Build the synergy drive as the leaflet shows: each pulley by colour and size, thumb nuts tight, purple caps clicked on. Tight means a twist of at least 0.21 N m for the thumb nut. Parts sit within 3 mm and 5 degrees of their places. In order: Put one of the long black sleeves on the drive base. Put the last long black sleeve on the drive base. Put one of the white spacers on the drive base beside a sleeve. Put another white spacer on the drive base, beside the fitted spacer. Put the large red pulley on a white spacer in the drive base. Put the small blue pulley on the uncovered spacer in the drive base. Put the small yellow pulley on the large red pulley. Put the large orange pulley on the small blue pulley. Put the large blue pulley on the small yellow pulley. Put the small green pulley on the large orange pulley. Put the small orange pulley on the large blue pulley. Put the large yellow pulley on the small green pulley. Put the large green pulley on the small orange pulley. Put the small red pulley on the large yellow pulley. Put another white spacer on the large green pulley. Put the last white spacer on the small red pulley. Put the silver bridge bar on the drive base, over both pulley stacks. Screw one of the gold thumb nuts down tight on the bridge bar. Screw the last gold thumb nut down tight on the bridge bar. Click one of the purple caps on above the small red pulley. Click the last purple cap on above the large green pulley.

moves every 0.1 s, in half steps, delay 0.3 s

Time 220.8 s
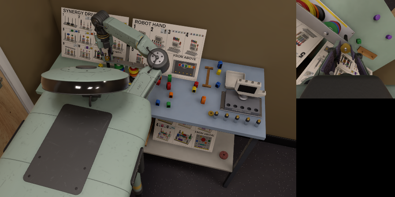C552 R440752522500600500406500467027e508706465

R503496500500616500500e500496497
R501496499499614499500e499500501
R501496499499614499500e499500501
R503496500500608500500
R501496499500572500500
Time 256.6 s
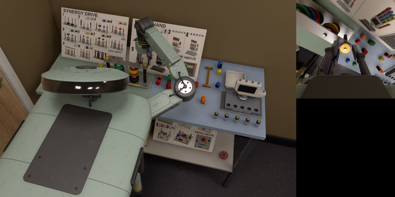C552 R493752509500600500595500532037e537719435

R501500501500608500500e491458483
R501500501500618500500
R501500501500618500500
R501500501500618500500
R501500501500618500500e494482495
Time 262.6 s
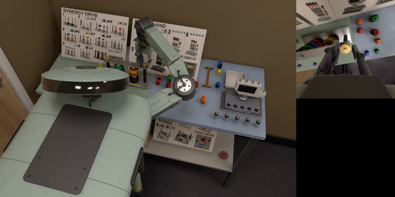C552 R493752509500600500593500463037e536715434

R500502500500470500500
R500500500
hold
R500500500500502500463
R500500500500506500500
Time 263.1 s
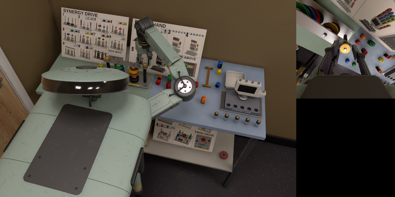C552 R493752509500600500594500535037e536718435

R500500500500514500500
R500500500500538500500
R500500500501562499500
R500500500501590499500
R501500501500606500500e491458483
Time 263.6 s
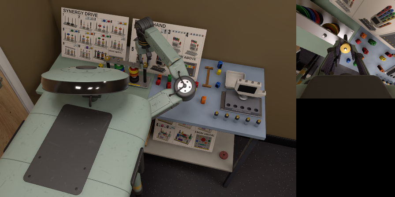C552 R492752509500600500596500528028e536717435

R501500501500612500500
R501498501500616500500
R501498501500614500500e495484493
R501498501500616500500e496488496
R501498501501616499500e501502501
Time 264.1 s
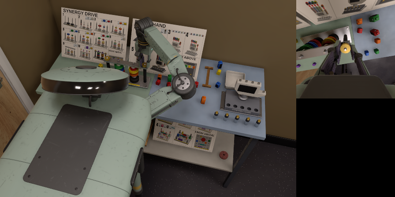C552 R492752509500600500584500446027e535709431

R501498501501618499500
R501498501501616499500e501504501
R501498501500614500500
R503498503500616500500e501506501
R503498500500614500500e499496499
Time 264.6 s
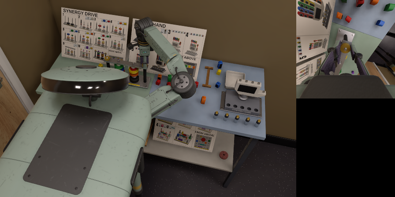C552 R492752509500600500497500400027e534706430

R503498500501616499500e501506501
R503498500500614500500e499494499
R503498500500614500500e501502501
R503498500500618500500e500500500
R503498500500614500500e500506503
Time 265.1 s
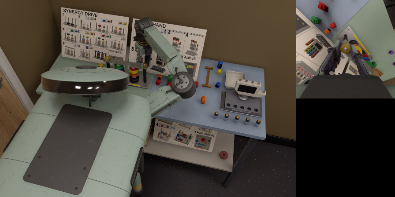C552 R492752509500600500413500450027e534706430

R503496497500618500500e499498499
R501496496500618500500e501500499
R500496497499616501500e497494500
R500496500500620500500e499498501
R503496500500620500500e497494500
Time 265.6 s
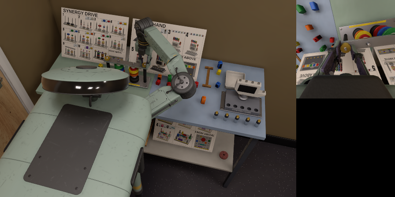C552 R492753509500600501412500547027e534707430

R501498499500620500500e500500500
R499498499500610500500
R500496500500572500500
R501496499500530500500
hold
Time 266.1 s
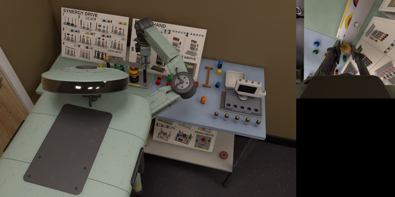C552 R492752509500600500496500600028e534707430

hold
R501496499500526500500e509522508
R501496499500550500500e507520507
R500496500500542500500
hold
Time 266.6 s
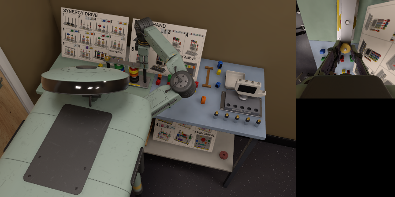C552 R492753509500600500519500598027e533704429

hold
hold
hold
R499496501501500501510
hold
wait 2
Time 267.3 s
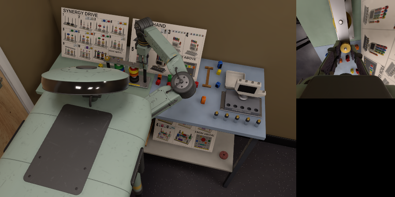C552 R493753509501600499541500591027e534706430

hold
hold
R500500500500480500500
R500500500500444500500
R500500500500416500500
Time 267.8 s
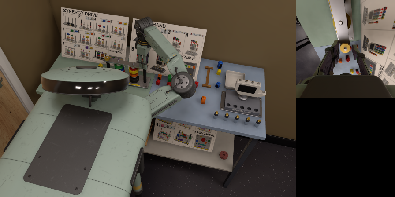C552 R493752509500600500541500591037e534706430

R500500500500406500500
R496492499500422500500
R491474498500460500500
R477462493500482500500
R451460486500482500500e487484518
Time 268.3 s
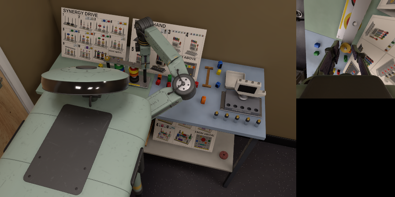C552 R493752509500600500483500599037e535711432

R427474480499474499500e484488526
R408488477499468499500e482490532
R397498471500464500500e478492537
R392502470500462500500e475496542
R397506471500462500500
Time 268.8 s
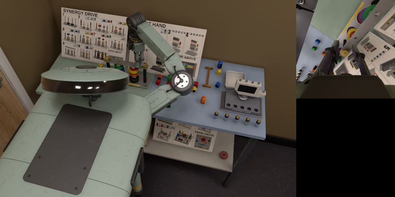C552 R481744506500600500460500592037e533709436

R400512474499462501500
R402520474499462501500
R404528473499462501500
R409534475499462501500
R411542476499462501500
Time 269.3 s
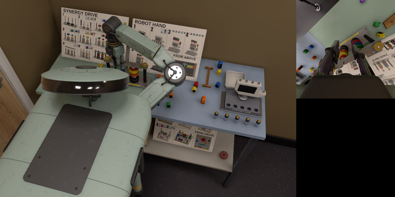C552 R454746499501600500432500573037e526708447

R418550477500464500500e460522556
R421556477501464501500
R425562478500464503500
R435560482499468501500
R450550487500474500500
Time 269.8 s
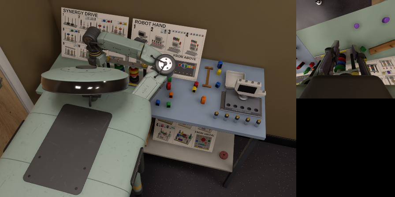C552 R431756492501600500412501547037e516710460

R467536492500482500500
R483520495500490503500
R493508499
hold
hold
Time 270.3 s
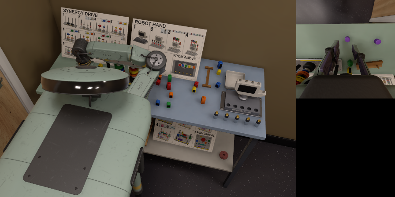C552 R418769489501600500403501525037e506715471

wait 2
R497518500500500500497
R496540502
R497564500
R497570500
R500560500
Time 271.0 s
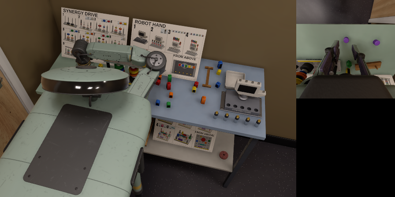C552 R417771489500600500403500524037e506716472

R500542500
R500518500e503516503
hold
hold
hold
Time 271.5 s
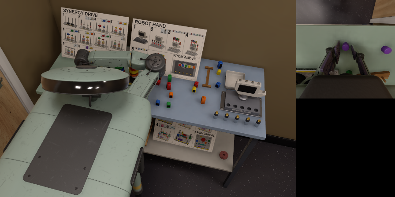C552 R417786489500600500403500524034e506722474

R500500500500500500466
hold
hold
hold
hold
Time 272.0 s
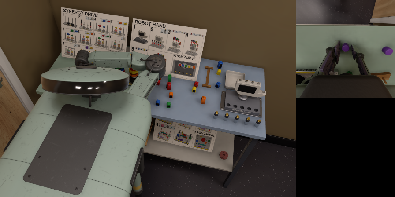C552 R417786489500600500403500524031e506724474

hold
hold
hold
R500498500
R500484500500494500500
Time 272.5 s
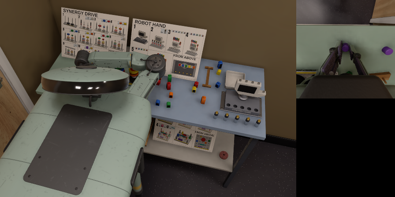C552 R417786489500600500403500524020e506724474

R501464501500488500500
R507438504500480500500
R514420505500472500500
R529410510500466500500
R543408518499462499500
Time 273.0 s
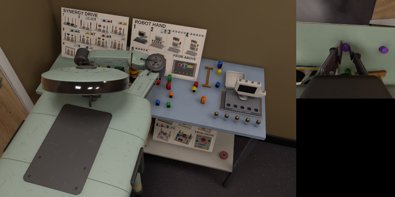C552 R417781489500600500402500518020e506722474

R555412523499462499500
R565414526499462499500
R571420529500462500500e533474460
R575426530500460500500e530474460
R578438530501460499500e529472456
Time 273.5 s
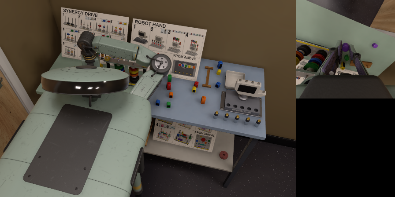C552 R427758493500600500401500487020e511717468

R580450531500462497500e528476457
R584458535500462497500e526484462
R588466536500462500500e526484459
R591480536500462500500e528494460
R594488536501462499500e525488458
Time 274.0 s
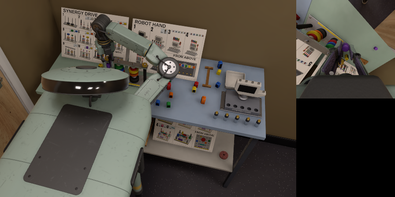C552 R447742501500600500411500454020e519711458

R590496535501464499500e522498469
R577502531501470499500e519508479
R559506524500478500500e513502482
R539508516501486499500e505486480
R519502506501492499500e502486486
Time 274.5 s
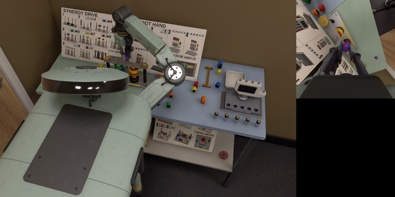C552 R470737510500600500431500428020e526709448

R506500503e500492494
hold
hold
hold
hold
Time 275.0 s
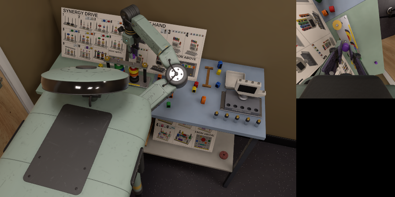C552 R477738512500600500438500422020e528708444

hold
R497516500
R496530502
R497542503
R499542501
R500536500
R497526500
R499516501
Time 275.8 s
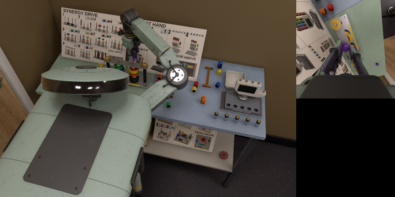C552 R476745513500600500438500422020e528710444

R500516500
R500516500
R500514500
R499512499
hold
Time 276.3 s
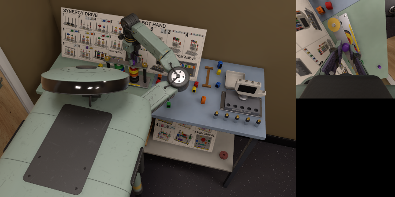C552 R476751513500600500438500422020e530713444

hold
R499508499
R499504499
R499498499
R499494499
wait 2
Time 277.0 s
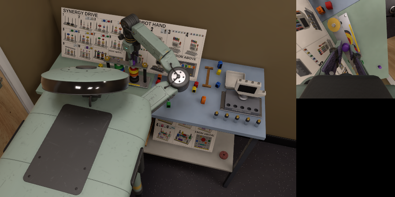C552 R476751513500600501437501422020e530714444

R499494499500500500514
hold
hold
hold
hold
hold
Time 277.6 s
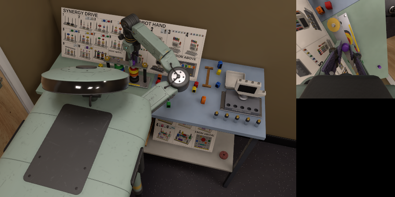C552 R476751513500600500437500422024e530713444

R500490500500498500500
R500472500500494500500
R493458499500488500500
R479454497500482500500
R453462493500478500500
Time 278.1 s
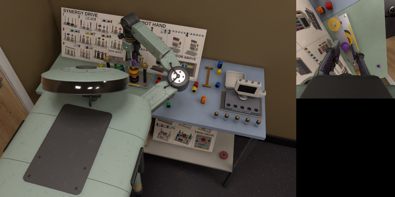C552 R476749513500600500438500421034e530713444

R427480488499476499500
R406494485499474499500
R394502483500472500500
R389508480500472500500
R390514482499472501500
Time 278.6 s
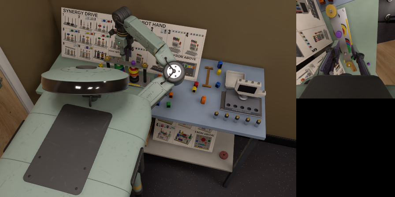C552 R465740511500600500453500412034e525708449

R391520483499470501500
R393524484500470503500
R394530483501470501500
R397538483500470500500
R399544484500470500500
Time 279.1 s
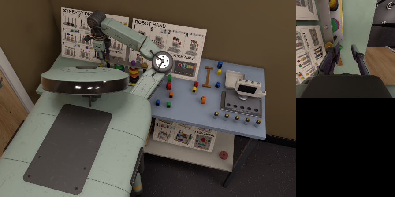C552 R436743507501600499478500403034e512707462

R399550484500472503500
R401556484500472503500
R406558485500472503500
R410558486501472501500
R419552486500476500500
